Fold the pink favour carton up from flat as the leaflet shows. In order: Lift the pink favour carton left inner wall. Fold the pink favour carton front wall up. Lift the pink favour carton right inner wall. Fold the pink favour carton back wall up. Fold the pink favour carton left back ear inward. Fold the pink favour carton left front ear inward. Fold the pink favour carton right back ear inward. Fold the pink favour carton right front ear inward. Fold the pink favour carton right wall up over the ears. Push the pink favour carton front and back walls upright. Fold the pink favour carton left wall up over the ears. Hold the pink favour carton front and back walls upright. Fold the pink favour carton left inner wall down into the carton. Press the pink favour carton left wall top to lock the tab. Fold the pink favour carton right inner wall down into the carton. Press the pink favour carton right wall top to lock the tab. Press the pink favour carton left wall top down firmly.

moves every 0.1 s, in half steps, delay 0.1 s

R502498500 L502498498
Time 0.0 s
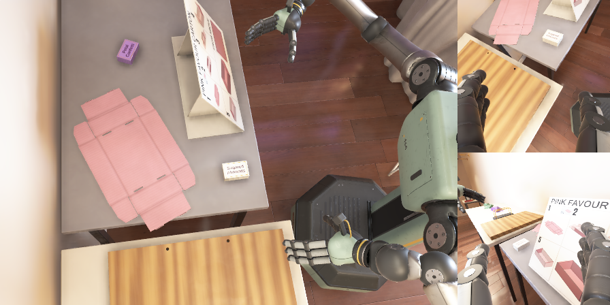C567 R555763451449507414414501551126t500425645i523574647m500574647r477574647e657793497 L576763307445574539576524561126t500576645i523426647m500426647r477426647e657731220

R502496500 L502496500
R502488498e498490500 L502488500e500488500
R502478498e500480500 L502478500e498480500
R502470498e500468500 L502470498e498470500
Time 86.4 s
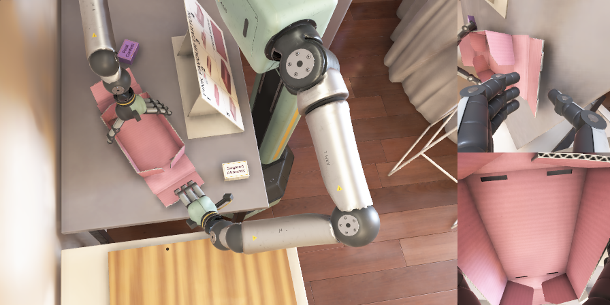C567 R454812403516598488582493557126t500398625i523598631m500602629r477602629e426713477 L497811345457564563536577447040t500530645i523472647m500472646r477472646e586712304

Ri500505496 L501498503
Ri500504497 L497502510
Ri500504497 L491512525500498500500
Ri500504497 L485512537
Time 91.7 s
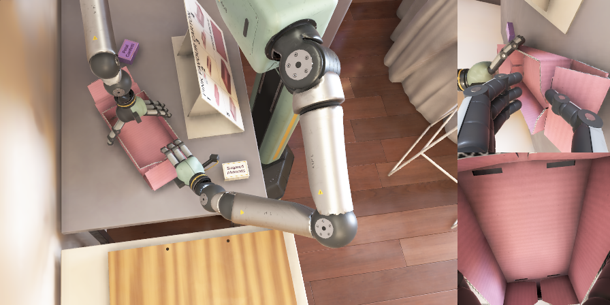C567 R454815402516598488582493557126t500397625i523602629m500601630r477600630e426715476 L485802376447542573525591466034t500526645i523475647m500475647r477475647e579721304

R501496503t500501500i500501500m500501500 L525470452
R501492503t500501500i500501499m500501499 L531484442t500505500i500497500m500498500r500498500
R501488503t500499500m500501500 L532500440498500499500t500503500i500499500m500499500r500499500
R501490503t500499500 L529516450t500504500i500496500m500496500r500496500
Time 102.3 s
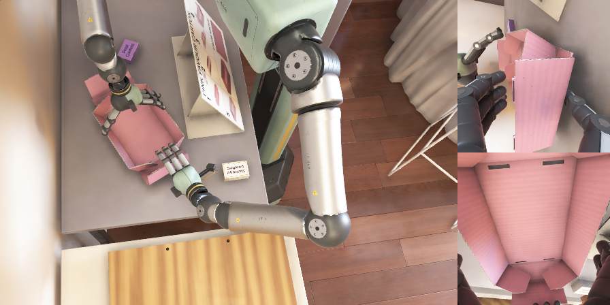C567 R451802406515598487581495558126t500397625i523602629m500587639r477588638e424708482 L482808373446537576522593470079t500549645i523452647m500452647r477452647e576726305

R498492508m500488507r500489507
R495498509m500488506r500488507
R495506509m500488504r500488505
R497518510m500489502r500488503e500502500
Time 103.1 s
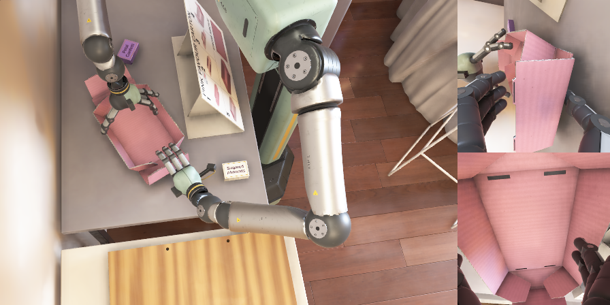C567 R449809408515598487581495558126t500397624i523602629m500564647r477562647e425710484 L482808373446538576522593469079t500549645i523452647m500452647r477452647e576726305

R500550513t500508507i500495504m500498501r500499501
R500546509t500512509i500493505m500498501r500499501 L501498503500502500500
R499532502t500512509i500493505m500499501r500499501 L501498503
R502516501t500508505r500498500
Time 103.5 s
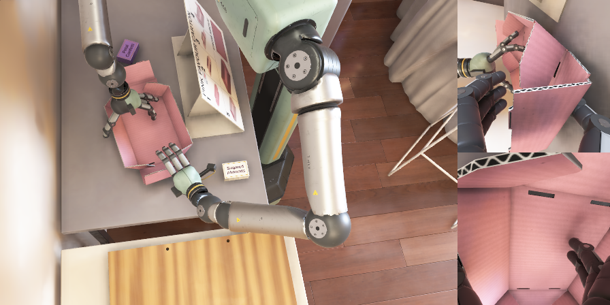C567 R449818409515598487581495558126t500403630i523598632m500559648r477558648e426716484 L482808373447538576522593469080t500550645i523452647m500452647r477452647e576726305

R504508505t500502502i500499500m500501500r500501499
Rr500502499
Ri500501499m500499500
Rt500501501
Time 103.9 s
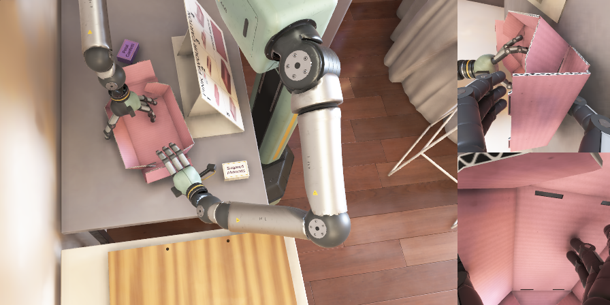C567 R448819409515598487581495558126t500404631i523596633m500561647r477558647e426716483 L482808373447537576522593469081t500550645i523452647m500452647r477452647e576726305

Lt500499500
L499496502500502500500
L499492497500516500500
L497488496497530501500t500498501
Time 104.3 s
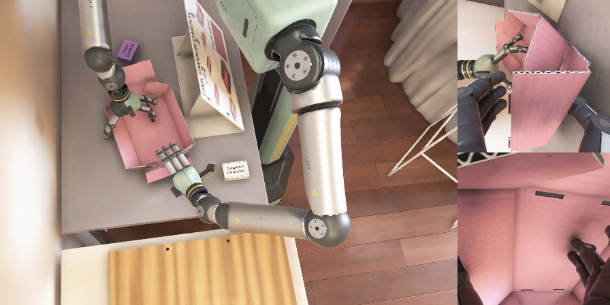C567 R448819409515598487581495558126t500404630i523596633m500561647r477559647e426716483 L482808372451537579520593469081t500551645i523452647m500452647r477452647e574726305

Rt500503502i500499501m500497500r500499500 L492482498496530498500
L487476507493522496500e457484491
L481472519488512493500t500497500
L476470533483504493500
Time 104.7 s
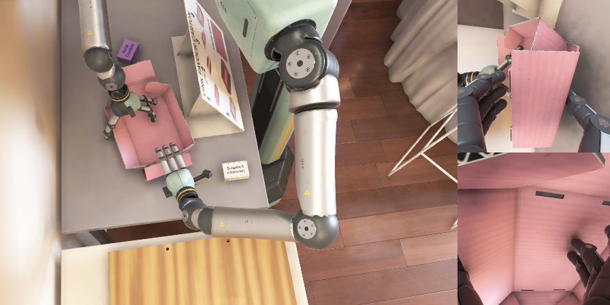C567 R448819409515598487581495558126t500404631i523596633m500562646r477558647e426716483 L480804373464541584516591462082t500551645i523452647m500452647r477452647e566723303

L476474542480500492500t500496500
L475480543478500491500t500495500
L477488544477500492500
L478494547479500493500t500494500
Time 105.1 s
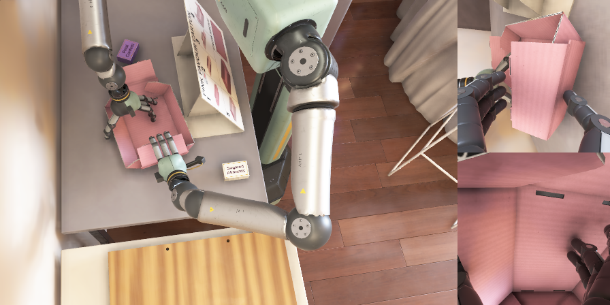C567 R448819409515598487581495558126t500405631i523596633m500562646r477558647e426716484 L475801381469558575523581447082t500552645i523452647m500452647r477452647e561721303

L479500548483500493500t500494500
L482502543487500495500t500493500
L491502529492500498500
L499498511t500494500
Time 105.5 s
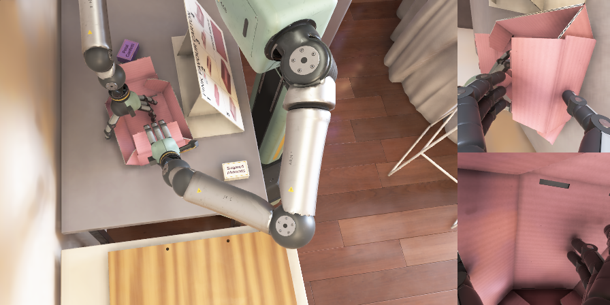C567 R449819409516598488581494558126t500406631i523596633m500562646r477558647e426716483 L472801388471567568526574438081t500550645i523452647m500452647r477452647e553723304

Ri500499500 L510496481504502502500t500494500
L520496458507502504500t500494500
L525504448510500503500
Rt500502502 L525512448510500503500
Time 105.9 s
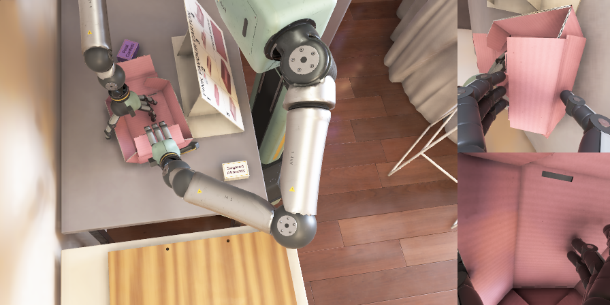C567 R449819409516598488581494558126t500406632i523594634m500562646r477558647e426716483 L475801382471565570524576440077t500547645i523452647m500452647r477452647e560721303

L525518448507500504500t500499500e527488496
Rr500499500 L521516452505500503500t500503500
Rt500502502i500499501m500495502 L512510473t500504500
Rt500503502m500495501r500498500 L506504492t500504500
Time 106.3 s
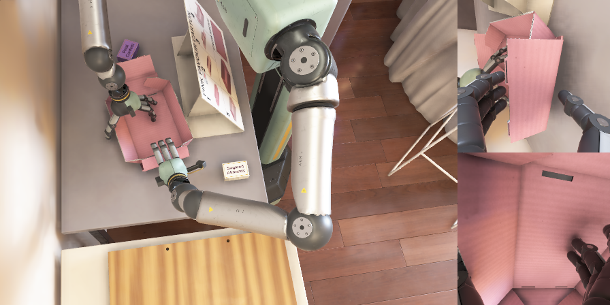C567 R449819409516598487581494558126t500406632i523594634m500562646r477557647e426716483 L479804371469560574523580444077t500547645i523452647m500452647r477452647e564719302

Rm500494501
Ri500499501
L498498508
R504508502 L494500524504500502500
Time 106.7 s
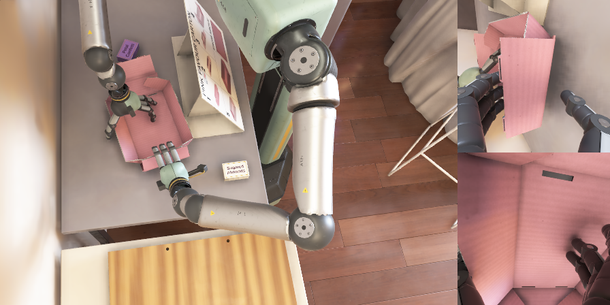C567 R449819409516598487581495558126t500408633i523593635m500562646r477556647e426716483 L479804372469560574523580445079t500549645i523452647m500452647r477452647e564719302

R503514504 L488498539507500504500
L486492544507502504500
L485484542
L485480542498500499500
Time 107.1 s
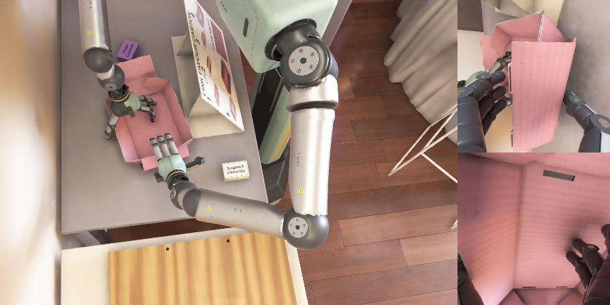C567 R448820409517598488581494558126t500407633i523593635m500563645r477556647e426716483 L476803380469556577521583448080t500550645i523452647m500452647r477452647e561722303

L485478542495500497500
L483486545490500497500
L482494547487500495500
L482500547487500495500t500497501
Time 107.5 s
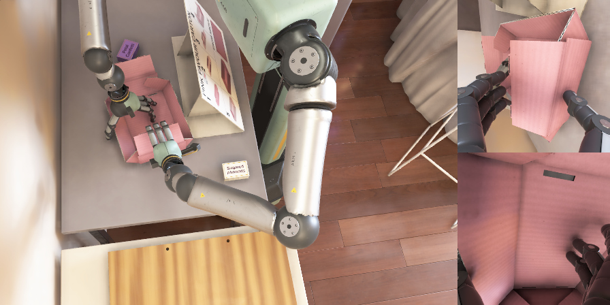C567 R448820409517598488581493558126t500408633i523593635m500563645r477556647e426716483 L473801388471563572523578442083t500553644i523452647m500452647r477452647e555723304

L482504543488500496500t500496501
L489504530t500493501
R505510503 L496500512t500492501
L507496486505500503500t500490501
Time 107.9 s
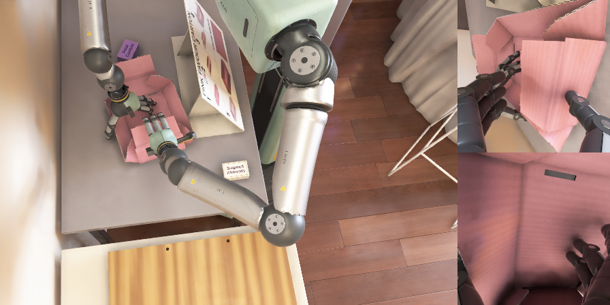C567 R448820409517598488581493558126t500408633i523593635m500564645r477556647e426716483 L471802392472568568525573437085t500555644i523452647m500452647r477452647e550724305

R505510503498500504500 L517494464509500505500t500490501
L522500450510500503500t500490501e540480489
L523506447510500503500
L523502447
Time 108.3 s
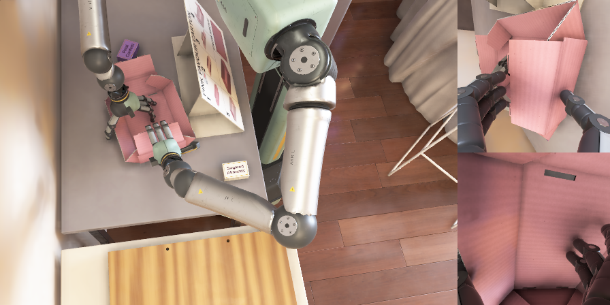C567 R448820409517598488581493558126t500407633i523593635m500564645r477556647e426716483 L475801383471563572524578442076t500546646i523452647m500452647r477452647e558721303

L523492451t500498500
L517476464t500503499
L510466476498500499500t500505499
L504476488
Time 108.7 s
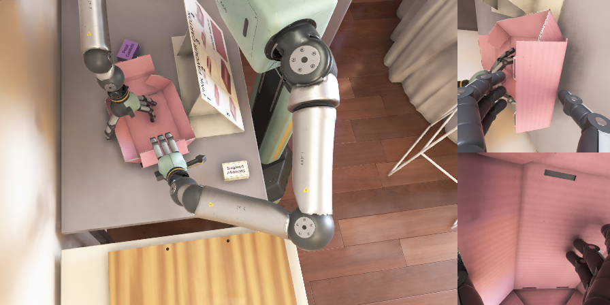C567 R448820409517598488581493558126t500407633i523593635m500564645r477556647e426716483 L479796374470563572524578442077t500547645i523452647m500452647r477452647e565716302

L504490497
Lt500502500
hold
R505508503 L500496500498498499500t500498500i500502500m500502500r500502500
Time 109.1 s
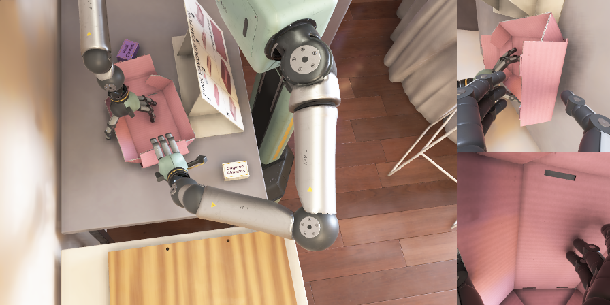C567 R448820409517598488581493558126t500407633i523593635m500564645r477556647e426716483 L479796374471563572524578442079t500549645i523452647m500452647r477452647e566716301

R498500499 L497486489496492498500t500497500i500501500m500501500
R490492493498502504500 L494476477492486498500t500490500i500505500m500504500r500505500
R473490479498506504500 L493466469490480497500t500498500i500503500m500503500r500503500
R456492468499508502500t500502501i500499500m500495501r500499500 L493460471489478494500t500496500i500505500m500506500r500505500
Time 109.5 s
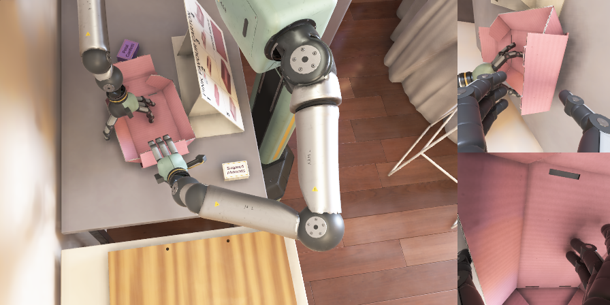C567 R444819406515598488583494556126t500409634i523593635m500558647r477556647e426716481 L477791368464568564533574441071t500544645i523456647m500455647r477456647e570712301

R445494462497510501500t500503502i500498501m500497501r500498500 L491462482489484492500t500496500i500505500r500505500
R444498464497510501500t500497499i500502498m500499500r500500499 L487468495488492493500t500494500i500506500m500506500r500507500
R447500468499508502500t500500501i500499500m500499499r500500499 L486472509489496494500i500505500m500505500
R455500470t500504503i500495503m500499499 L485474515490498493500t500494500i500506500m500506500r500506500
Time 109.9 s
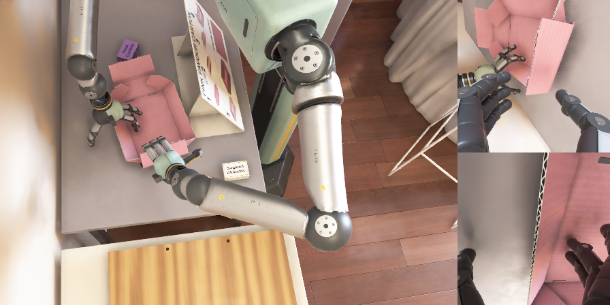C567 R433818399515598486586494551126t500408634i523593635m500555647r477555647e427715475 L475785366463574557539568438061t500540645i523461647m500461647r477462647e569709300

R466498466500496500500t500509506i500491506 L483480523489500492500t500492500i500508500m500508500r500508500
R476498465500490500500t500511507i500489507 L479486532487500491500t500490500i500510500m500510500r500506500
R478498464499490502500t500512508i500488508 L471492541487500491500t500489500i500511500m500511500r500508500e419498503
R478498464499490502500t500512506i500489507 L466498548487500491500t500489500i500511500m500511500
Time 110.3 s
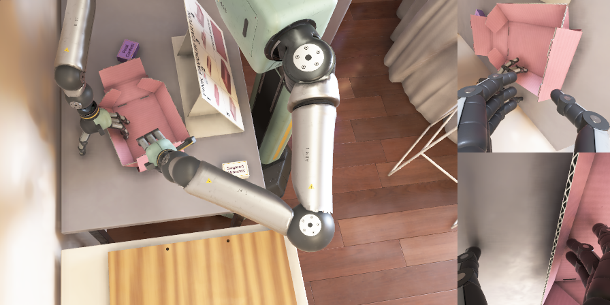C567 R426818390515598487583494556118t500419642i523580643m500555646r477555646e429715465 L469782373469582549544558431039t500529645i523473647m500473647r477471647e557709300

R478498464499488502500t500513504i500489505 L459504556484500492500t500493500i500505500m500506500r500508500
R480500465499488502500t500513502i500489502 L458514562483500489500t500494500i500506500m500506500r500509500
R480500465500488500500t500513501i500489501 L459528560481500488500t500495500i500505500m500506500r500511500
R483502468500488500500t500513500i500489500 L464540556481500488500t500495500i500505500r500511500
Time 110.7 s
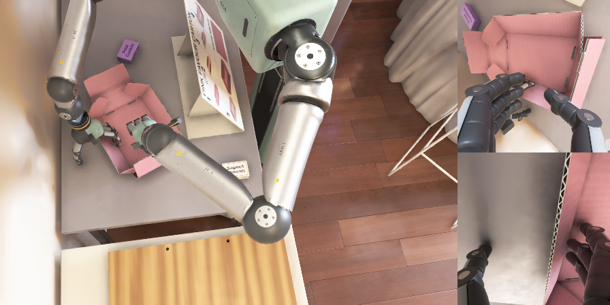C567 R421818382516598488577495563104t500434645i523566647m500555646r477555646e434714454 L461787385476589538548545425024t500522645i523480647m500480647r477481647e533711306

R491502482t500511500i500490500 L472546544483500489500t500495500i500505500m500506500r500505500
Rt500505501i500499501m500497501r500497501 L481542533486500493500t500495500i500505500m500506500r500504500
Rt500503501i500497501m500496501r500496501 L491522518491500495500t500495500i500505500
Rt500503501i500497501m500492501r500493501 L501506507t500493498i500504499m500504499r500505499
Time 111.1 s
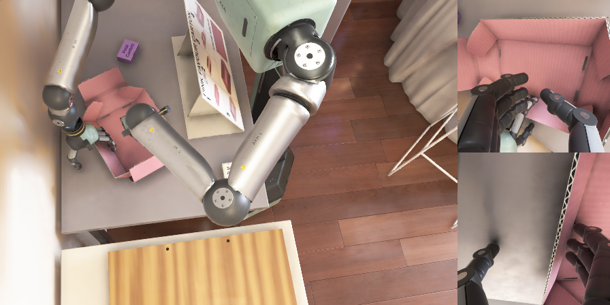C567 R420818380516598489576495565097t500440645i523563647m500555646r477553647e436714449 L457794391481593530550536421014t500517645i523485647m500486647r477486647e518714314

Lt500499500i500502500m500501500r500501500
Ri500497500m500493500r500495499 Lt500496499i500502499m500503499r500502499
Rt500504500i500497500m500493500 Lt500500501i500501500m500499500r500499500
Ri500497500m500493500r500497500 Lm500499500
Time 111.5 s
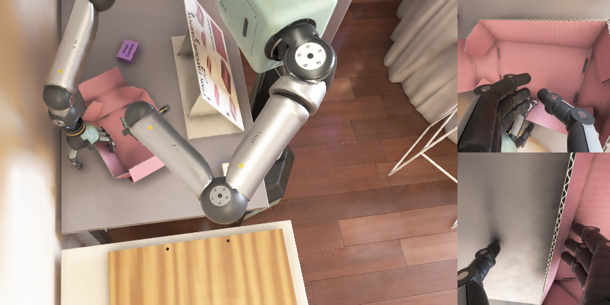C567 R420818380516598489576495565092t500441646i523560647m500551647r477547646e436714449 L457794391481593530550536421008t500514644i523487646m500488646r477488646e518714314

Rt500502499i500494500m500504500r500508500 Lm500499500
R503504504i500494500m500506500
Rt500501499i500493500
R502498510i500492501m500502500 L499508502e497500501
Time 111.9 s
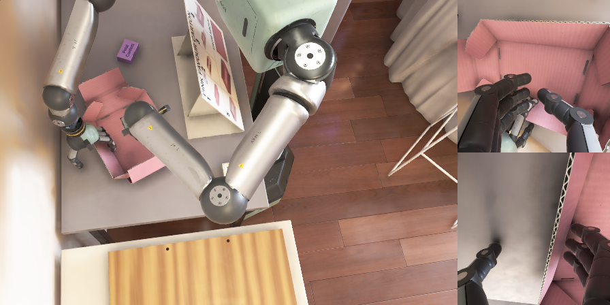C567 R420818380516598489576494565094t500443645i523558646m500555647r477554647e436714449 L457794391481593530550536421010t500514645i523487646m500487646r477487646e518714314

R499484527497504501500i500493501 L497528501e499510502
R500474538496506503500i500495501 L494546499e499522506
R503474542497506501500t500499500i500501500 L493564501e499534511
R508480540500506500500 L494570499e501538512
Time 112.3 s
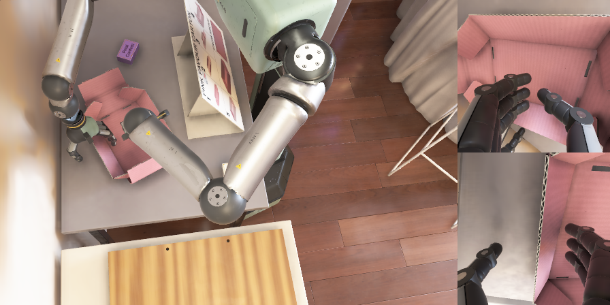C567 R420814386515598487578496562094t500444645i523552647m500556647r477555646e431711459 L456804390481593530550536421010t500514645i523487646m500487646r477487646e518718316

R510486541500506500500i500503500 L497572496e501536512
R512488538500506500500 L498562495
R514490537501506498500 L501550494
R521492534501506498500e490492531 L504534497
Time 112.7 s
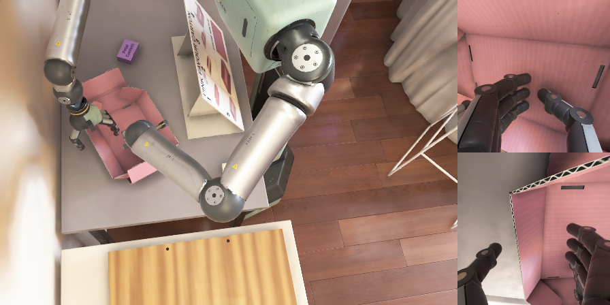C567 R423811394514598487581496558094t500444645i523554647m500556647r477555646e427710470 L455817389481593530550536421008t500512644i523487646m500487646r477487646e518725318

R527494530501506498500 L505518498
R532494526501504498500 L504514502t500506502
R534496525501504498500 Lt500509503
R527494521 Lt500511504
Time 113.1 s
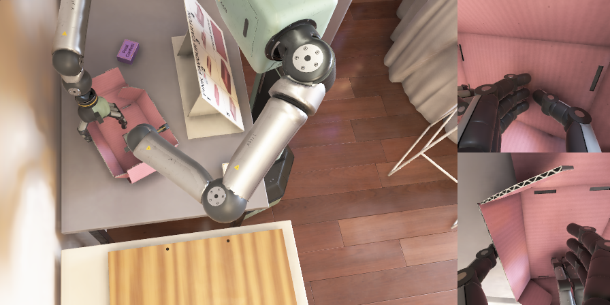C567 R430810400515598487583495555095t500443644i523554647m500556647r477555646e425709476 L455819388481593530550536421003t500508641i523487646m500487646r477487646e519725318

R514490512 Lt500512505
R504480505501504498500t500501501 Lt500514506
R498466499501508498500 Lt500515506
R495454502502514496500 Lt500516507
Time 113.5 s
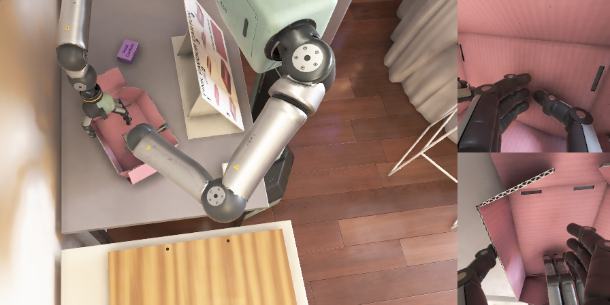C567 R431806401515598487585494552096t500442645i523554647m500556647r477555646e425707478 L455818389481593530550536421004t500509641i523487646m500487646r477487646e519725318

R494448511503520495500 Lt500517507
R493448521502526492500 Lt500518507
R494456533504530488500 Lt500518507
R495462540506534485500 Lt500519507
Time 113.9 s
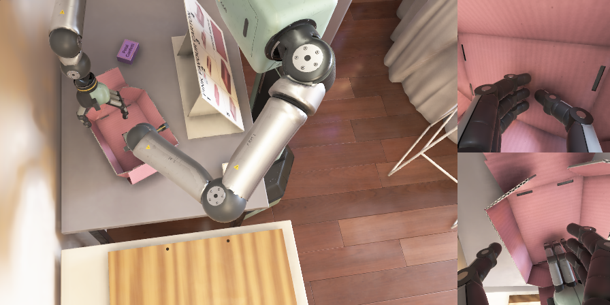C567 R430795406519597486594487533095t500443645i523555647m500556647r477555646e424704485 L455818389480593530550536421006t500511643i523487646m500487646r477487646e519725318

R495464540506536485500 Lt500520507
R495464540506536485500e500484547 Lt500520507
R496466541504534484500e500470547 Lt500521507
R495470540504534484500e499476545
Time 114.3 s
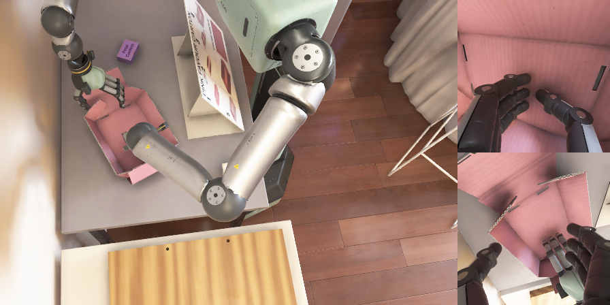C567 R429787415526595482597475506094t500443645i523555647m500556647r477555646e423700496 L455817389480593530550536421008t500512644i523487646m500487646r477487646e518725318

R496474538506534485500 Lt500521506
R496478538504534484500 Lt500521506
R495482536504534484500
R495488536504536484500
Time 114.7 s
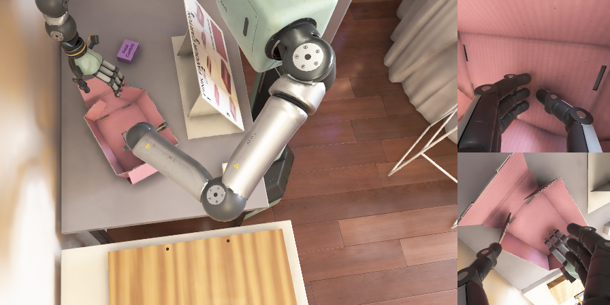C567 R428783423531592478591464480094t500443645i523555647m500556647r477555646e424699507 L455817389480593530550536421008t500512644i523487646m500487646r477487646e518725318

R496492534502534483500
R496494534502534483500
R496496534502534483500
R497496532501536485500
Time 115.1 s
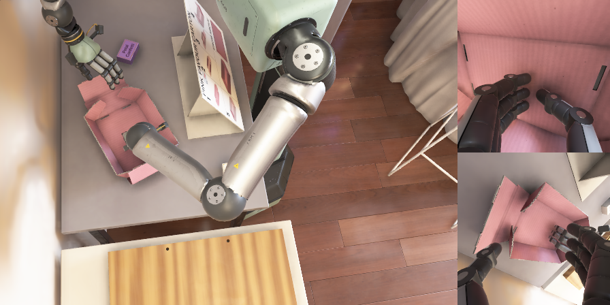C567 R427781431535588470578454457094t500443645i523555647m500556647r477555646e427701518 L455817389481593530550536421008t500512644i523487646m500487646r477487646e518725318

R498500530499534484500
R496506529498532483500
R493512526494530481500
R495520522488528480500 Lt500522505
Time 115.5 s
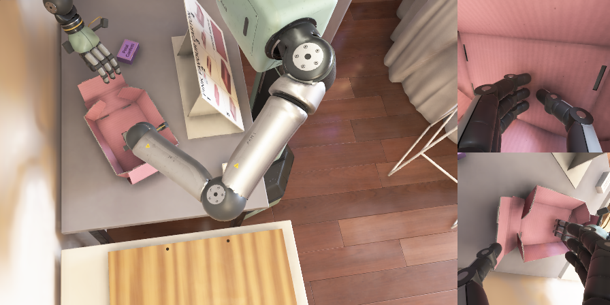C567 R426783436538582458558443442094t500443645i523555647m500556647r477555646e432705528 L455817389480593530550536421008t500512644i523487646m500487646r477487646e518725318

R495528518483526480500
R494536515481524481500
R493540512476524481500
R495546509474522480500 Lt500521506
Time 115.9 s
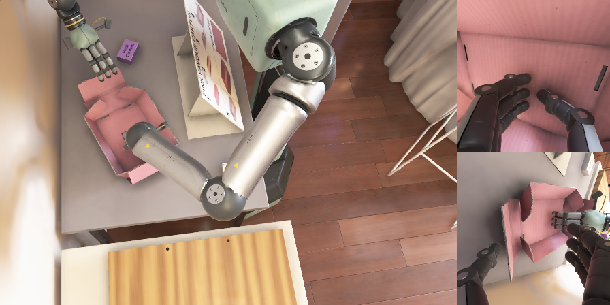C567 R425790439540570442541429442094t500443645i523555647m500556647r477555646e438711538 L455817389480593530550536421009t500514644i523487646m500487646r477487646e518725318

R496552507472518481500
R496556507473514483500 Lt500520506
R497550505476508485500
R499536502482504491500
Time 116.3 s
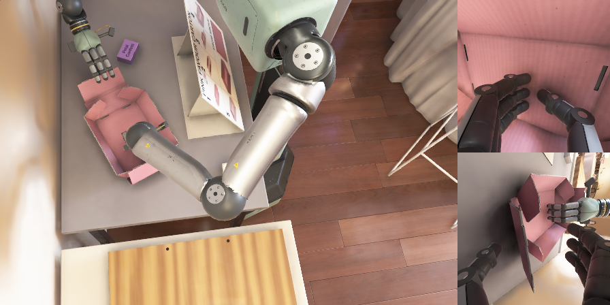C567 R423801441542552425525415454094t500443645i523555647m500556647r477555646e442720539 L455817389480593530550536421009t500514644i523487646m500487646r477487646e518725318

R501518498
R504502497498502499500
R503498499
Lt500519506
